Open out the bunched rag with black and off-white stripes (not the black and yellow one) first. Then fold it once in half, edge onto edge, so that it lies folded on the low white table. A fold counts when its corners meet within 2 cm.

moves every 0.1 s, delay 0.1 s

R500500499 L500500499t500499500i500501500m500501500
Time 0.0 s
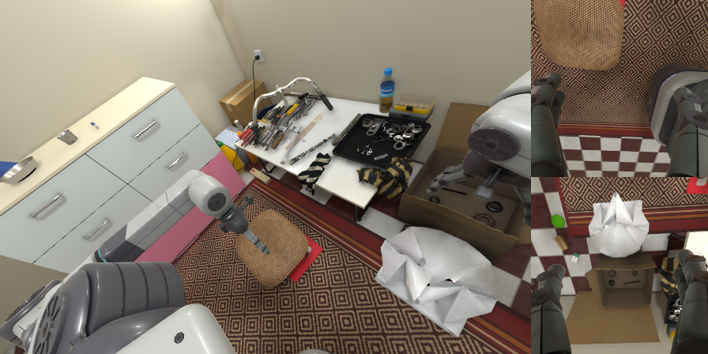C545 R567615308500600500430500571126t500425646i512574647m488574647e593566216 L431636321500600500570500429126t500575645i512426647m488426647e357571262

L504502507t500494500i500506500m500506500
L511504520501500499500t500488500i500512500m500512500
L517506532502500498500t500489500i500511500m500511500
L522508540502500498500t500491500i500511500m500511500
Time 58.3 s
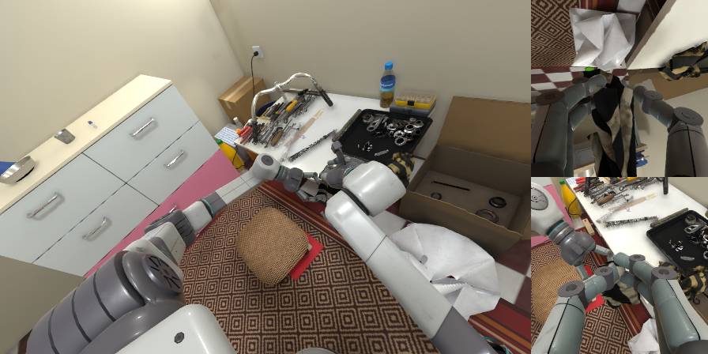C545 R503619351477558579596497530000t500496645i512502647m488506645e543613217 L488667366571567477549476583031t500525646i512477647m488477647e393597308

hold
Lt500497500i500503500m500503500
Lt500494500i500505500m500506500
Li500505500
Lt500495500i500505500m500506500
Lt500495500i500505500m500506500
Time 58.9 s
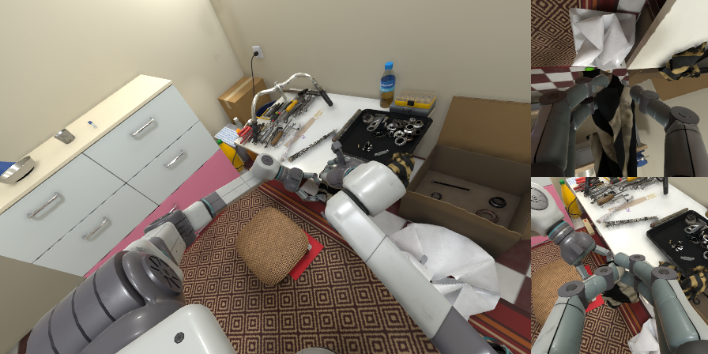C545 R503619351477558579596497530000t500496645i512502647m488506645e543613217 L488667366571567477549476583022t500520646i512480647m488481647e393597308

Lt500495500i500505500m500506500
Lt500495500i500505500m500506500
Lt500495500i500506500m500506500
Lt500495500i500506500m500506500
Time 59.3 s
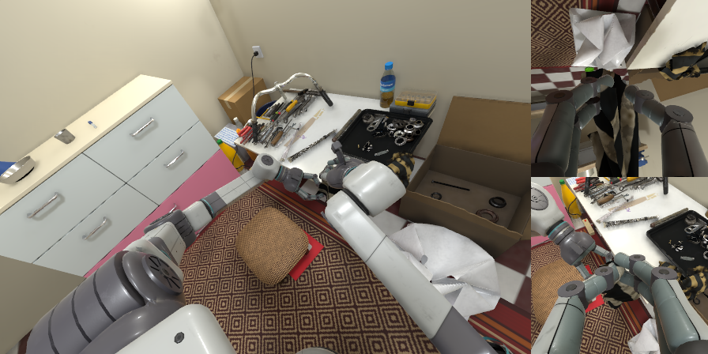C545 R503619351477558579596497530000t500496645i512502647m488506645e543613217 L488667366571567477549476583010t500514646i512486647m488488647e393597308

Lt500495500i500506500m500506500
Lt500495500i500506500m500506500
Lt500495500i500506500m500506500
Lt500495500i500506500m500505500
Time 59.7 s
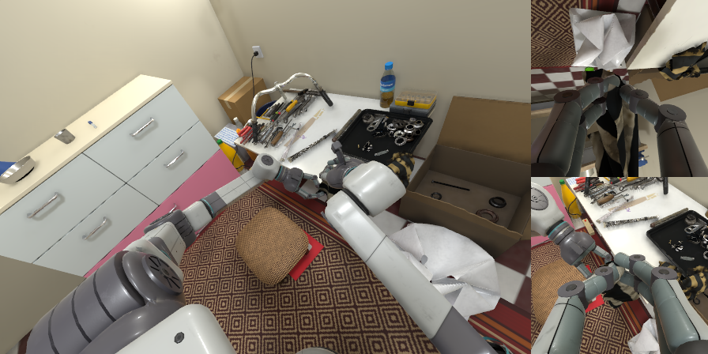C545 R503619351477558579596497530000t500496645i512502647m488506645e543613217 L488667366571567477549476583000t500508646i512493647m488495647e393597308

Lt500494500i500505500m500505499
Lt500490496i500508497m500509496
Lt500482490i500515492m500516492
Lt500475485i500520489m500521489
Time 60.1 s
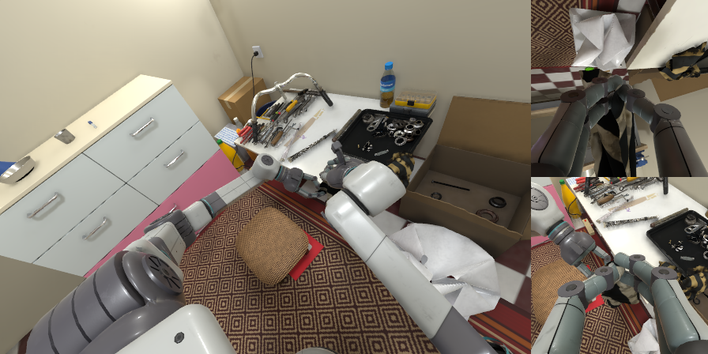C545 R503619351477558579596497530000t500496645i512502647m488506645e543613217 L488667366571567477549476583000t500506647i512495648m488496649e393597308

Lt500477486
hold
Li500511494
hold
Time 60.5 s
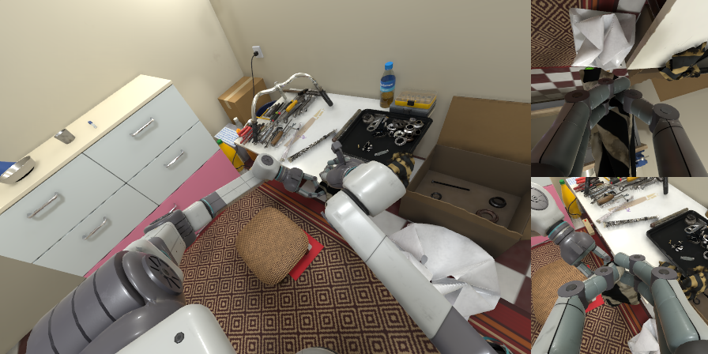C545 R503619351477558579596497530000t500496645i512502647m488506645e543613217 L488667366571567477549476583000t500502645i512504644m488497648e393597308

hold
hold
hold
hold
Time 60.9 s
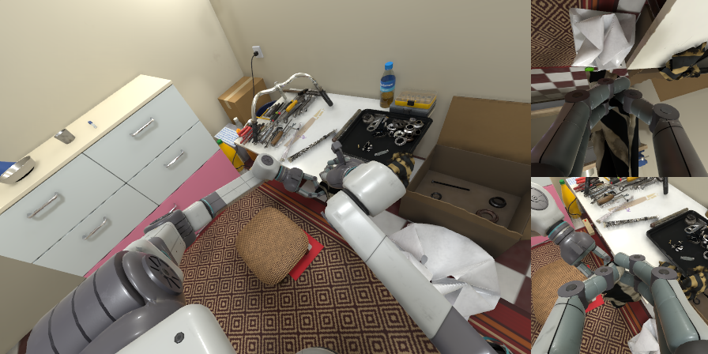C545 R503619351477558579596497530000t500496645i512502647m488506645e543613217 L488667366571567477549476583000t500502645i512504644m488497648e393597308

hold
hold
hold
hold
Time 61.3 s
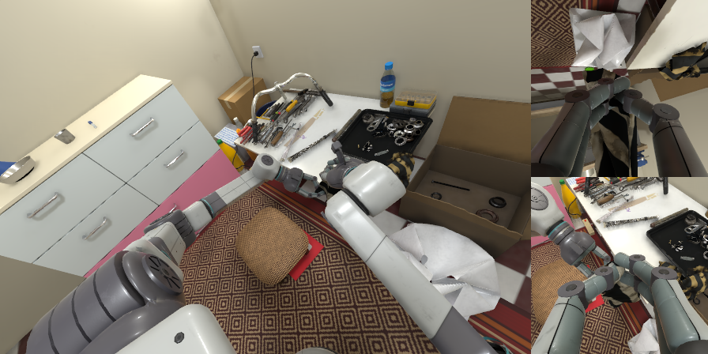C545 R503619351477558579596497530000t500496645i512502647m488506645e543613217 L488667366571567477549476583000t500502645i512504644m488497648e393597308

hold
hold
hold
hold
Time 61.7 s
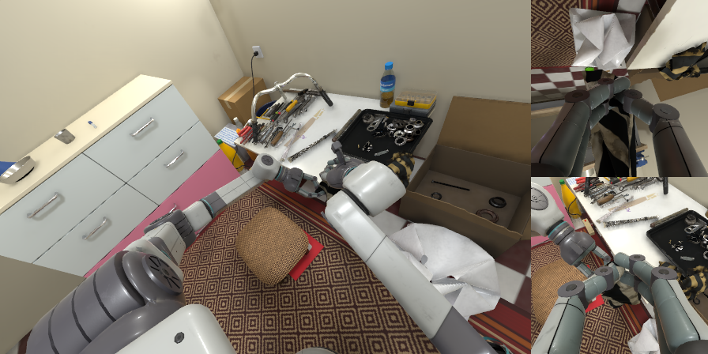C545 R503619351477558579596497530000t500496645i512502647m488506645e543613217 L488667366571567477549476583000t500502645i512504644m488497648e393597308

hold
hold
hold
hold
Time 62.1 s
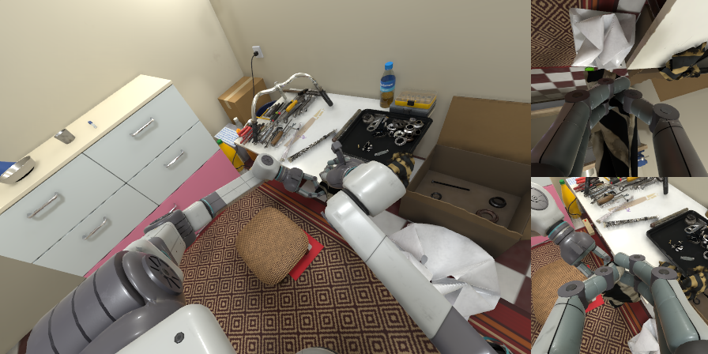C545 R503619351477558579596497530000t500496645i512502647m488506645e543613217 L488667366571567477549476583000t500502645i512504644m488497648e393597308

hold
R501508499500501501500 L494500508502501504500
R502517499 L487501516505502509500
R503524499500501501500 L483501522507503512500
R504527500500501502500 L481501524508503514500
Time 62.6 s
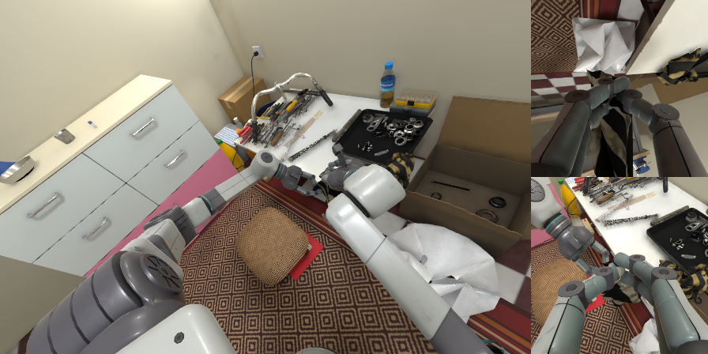C545 R504622351478558579596498529000t500496645i512502647m488506645e543614216 L485668370566572479552476582000t500502645i512504644m488497648e394595310

R505528500 L482499524510502514500
R505529500501501501500e500503495 L484496521511502513500t500481489
R504529500e500502496 L485492518511501513500
R504529499e499502498 L487490517512500512500
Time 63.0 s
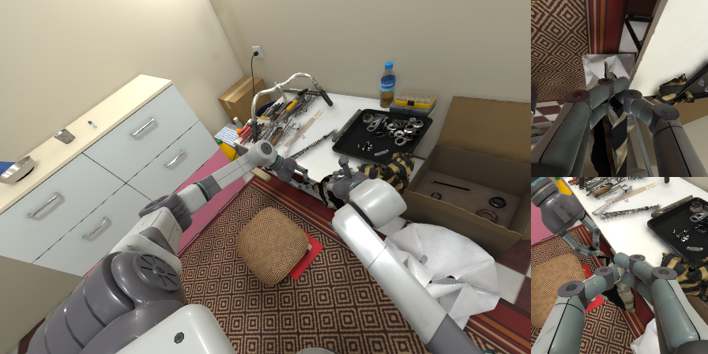C545 R506634351477557579596500527000t500496645i512502647m488506645e542616213 L477668380550586487560476576000t500501644i512504644m488497648e394588316

R504528499 L490489514512500512500
R505529500 L493486511512500512500
R505528500 L496484508512500512500
R504526500 L499485505511500511500
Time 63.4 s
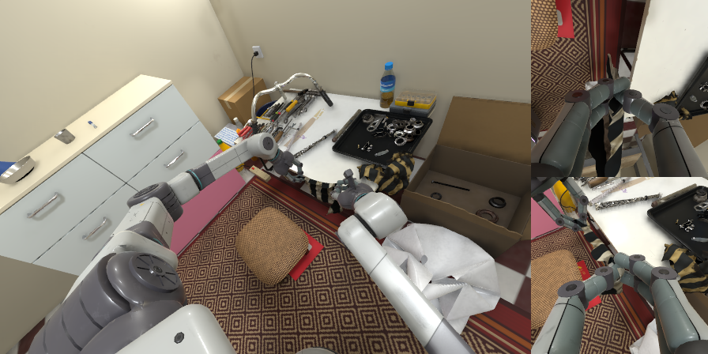C545 R508647352478557579596500527000t500496645i512502647m488506645e541617212 L472663387533594504565475572000t500501644i512504644m488497648e392579320

R503523500 L500488504509500510500
R503518499 L499490503507500508500
R502509499 L500494501504500504500
hold
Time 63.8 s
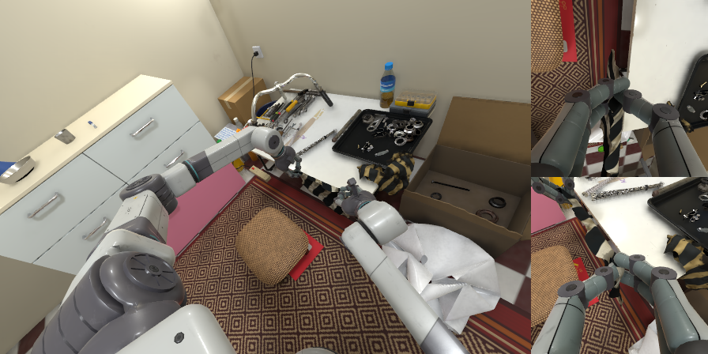C545 R509657352477557579596500527000t500496645i512502647m488506645e539618212 L472658390519597516568475569000t500501644i512503644m488497648e392574322

hold
hold
hold
hold
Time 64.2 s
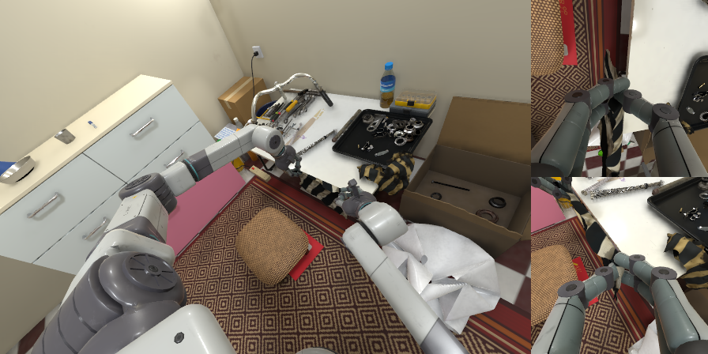C545 R509657352477557579596500527000t500496645i512502647m488506645e539618212 L472657390518597518569474568000t500501644i512503644m488497648e392574322

hold
hold
hold
hold
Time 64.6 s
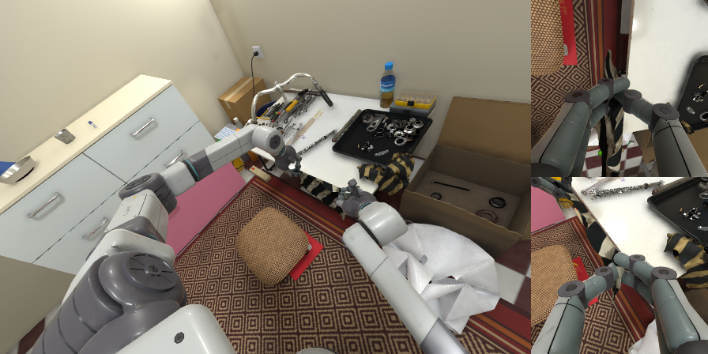C545 R509657352478557579596500527000t500496645i512502647m488506645e539618212 L472657390518597518569474568000t500501644i512503644m488497648e392574322

hold
hold
hold
hold
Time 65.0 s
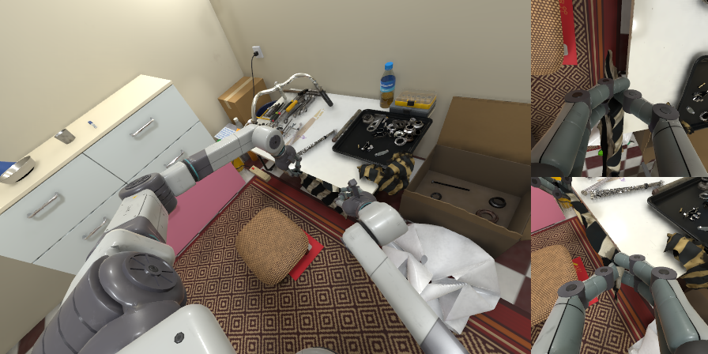C545 R509657352478557579596500527000t500496645i512502647m488506645e539618212 L472657390518597518569474568000t500501644i512503644m488497648e392574322

hold
hold
hold
hold
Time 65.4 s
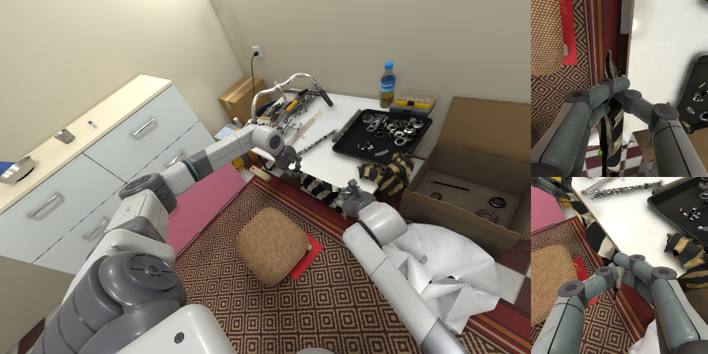C545 R509657352478557579596500527000t500496645i512502647m488506645e539618212 L472657390518597518569474568000t500501644i512503644m488497648e392574322

hold
hold
hold
hold
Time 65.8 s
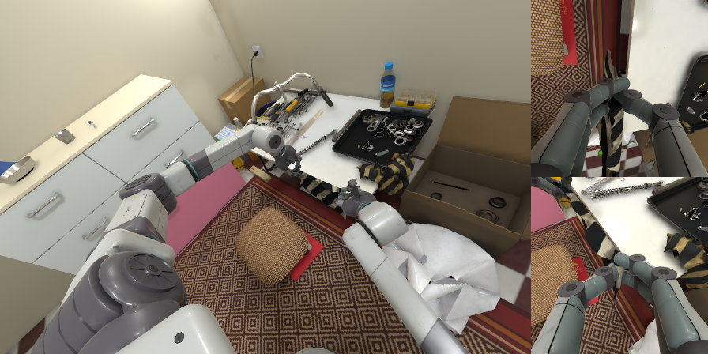C545 R509657352478557579596500527000t500496645i512502647m488506645e539618212 L472657390518597518569474568000t500501644i512503644m488497648e392574322

hold
hold
hold
hold
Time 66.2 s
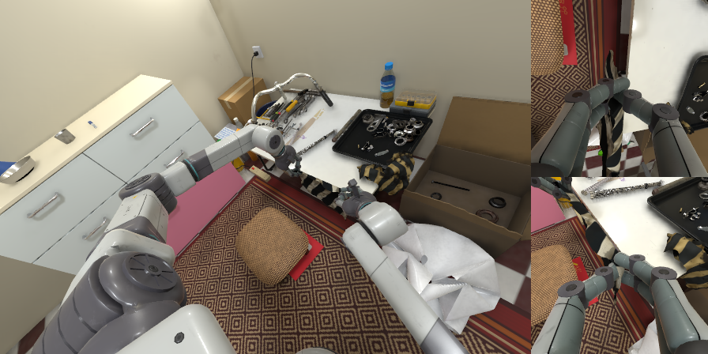C545 R509657352478557579596500527000t500496645i512502647m488506645e539618212 L472657390518597518569474568000t500501644i512503644m488497648e392574322

hold
hold
hold
hold
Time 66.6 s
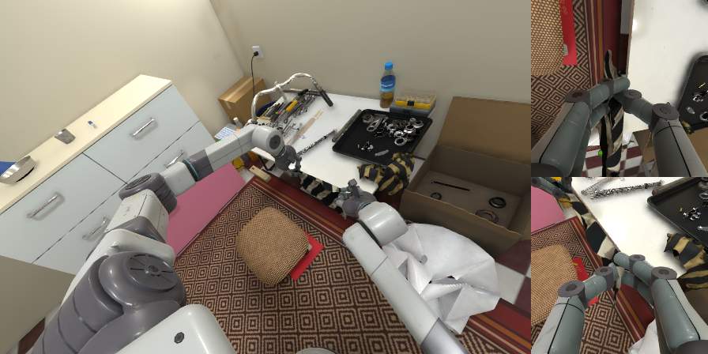C545 R509657352478557579596500527000t500496645i512502647m488506645e539618212 L472657390518597518569474568000t500501644i512503644m488497648e392574322

hold
hold
hold
hold
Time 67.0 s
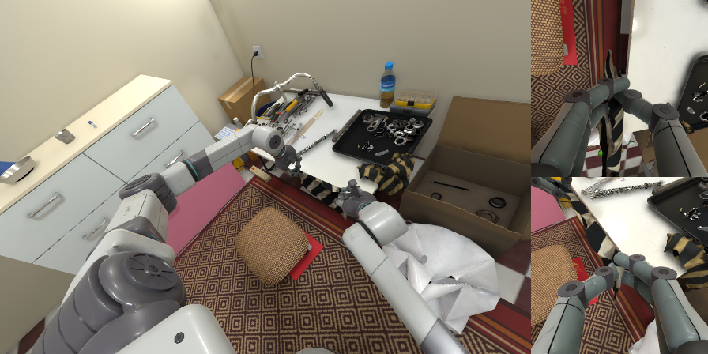C545 R509657352478557579596500527000t500496645i512502647m488506645e539618212 L472657390518597518569474568000t500501644i512503644m488497648e392574322

hold
hold
hold
hold
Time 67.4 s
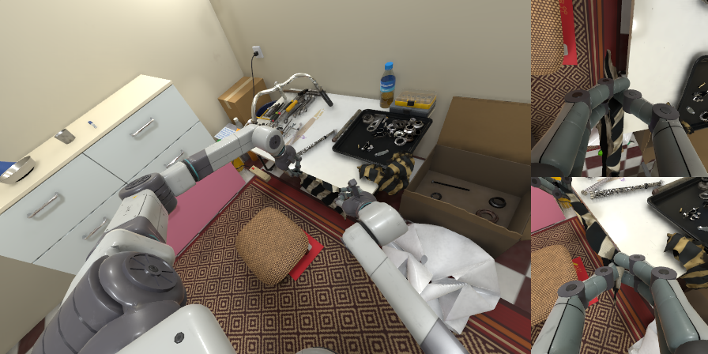C545 R509657352478557579596500527000t500496645i512502647m488506645e539618212 L472657390518597518569474568000t500501644i512503644m488497648e392574322

hold
hold
hold
hold
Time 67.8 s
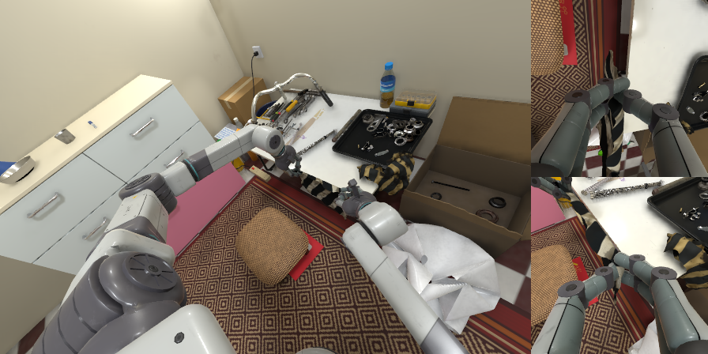C545 R509657352478557579596500527000t500496645i512502647m488506645e539618212 L472657390518597518569474568000t500501644i512503644m488497648e392574322

hold
hold
hold
hold
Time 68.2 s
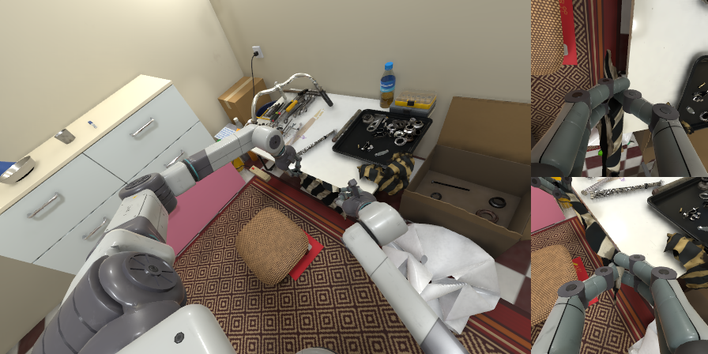C545 R509657352478557579596500527000t500496645i512502647m488506645e539618212 L472657390518597518569474568000t500501644i512503644m488497648e392574322

hold
hold
hold
hold
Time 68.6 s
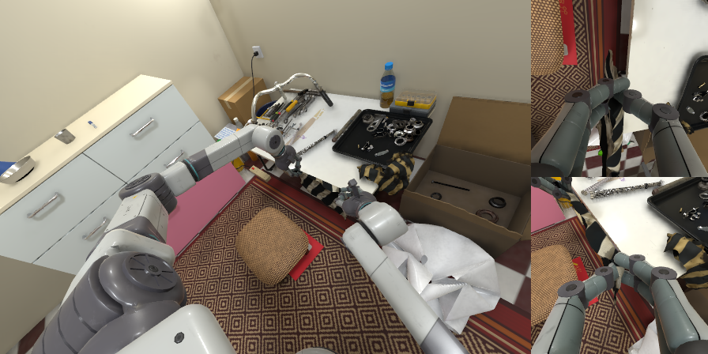C545 R509657352478557579596500527000t500496645i512502647m488506645e539618212 L472657390518597518569474568000t500501644i512503644m488497648e392574322

hold
hold
hold
hold
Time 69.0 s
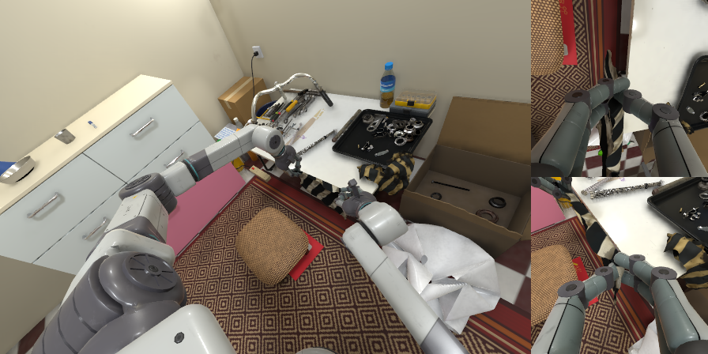C545 R509657352478557579596500527000t500496645i512502647m488506645e539618212 L472657390518597518569474568000t500501644i512503644m488497648e392574322

hold
hold
hold
hold
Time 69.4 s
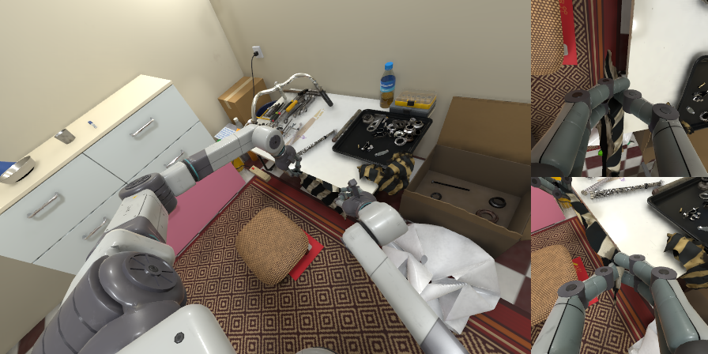C545 R509657352478557579596500527000t500496645i512502647m488506645e539618212 L472657390518597518569474568000t500501644i512503644m488497648e392574322

hold
hold
hold
hold
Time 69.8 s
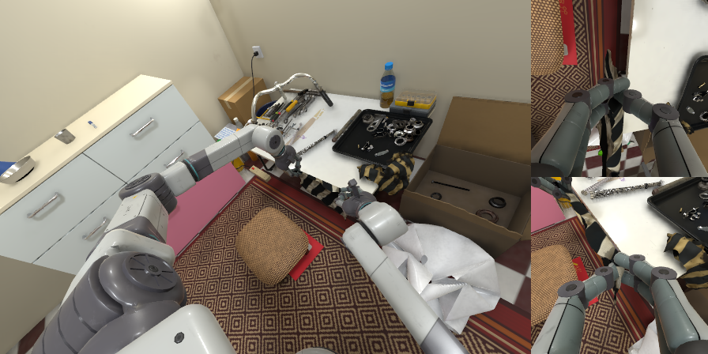C545 R509657352478557579596500527000t500496645i512502647m488506645e539618212 L472657390518597518569474568000t500501644i512503644m488497648e392574322

hold
hold
hold
hold
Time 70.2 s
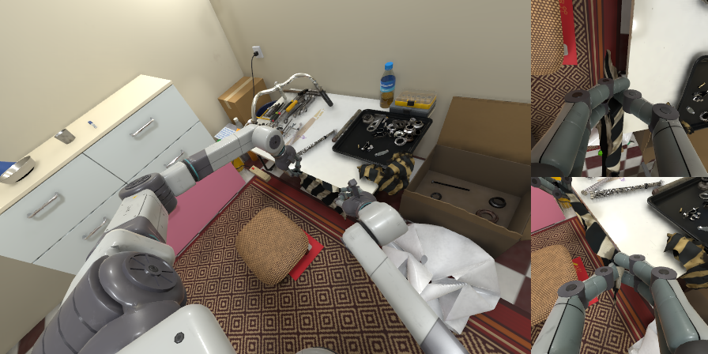C545 R509657352478557579596500527000t500496645i512502647m488506645e539618212 L472657390518597518569474568000t500501644i512503644m488497648e392574322

hold
hold
hold
hold
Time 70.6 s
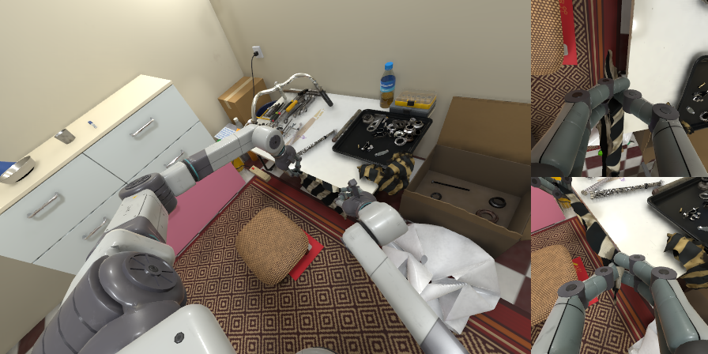C545 R509657352478557579596500527000t500496645i512502647m488506645e539618212 L472657390518597518569474568000t500501644i512503644m488497648e392574322

hold
hold
hold
hold
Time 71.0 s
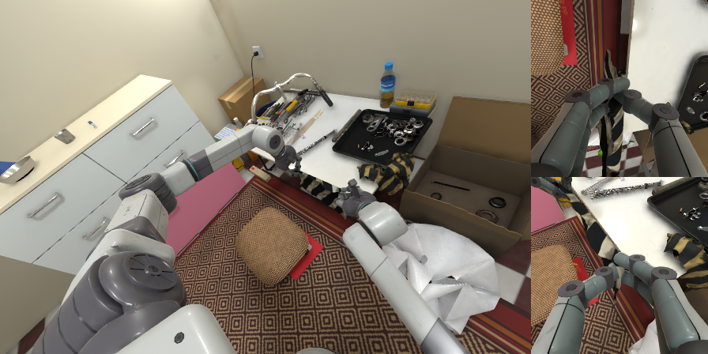C545 R509657352478557579596500527000t500496645i512502647m488506645e539618212 L472657390518597518569474568000t500501644i512503644m488497648e392574322

hold
hold
hold
hold
